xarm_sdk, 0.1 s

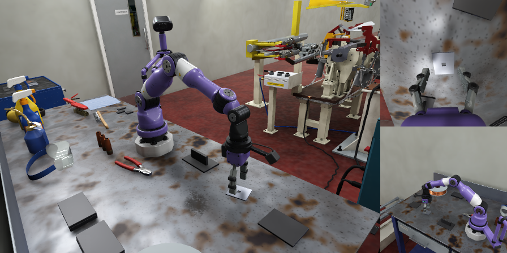R 306 -274 933, -1 1 -100, -47 -88 -1, 60. Camera 260 -838 1366, -12 91 -41, 99 9 -8
arm.set_servo_cartesian([306.1, -274.1, 932.8, -179.5, 0.8, -28.0])
arm.set_gripper_position(624)

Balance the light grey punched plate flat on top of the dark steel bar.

arm.set_servo_cartesian([307.4, -275.3, 927.3, -180.1, -0.1, -27.4])
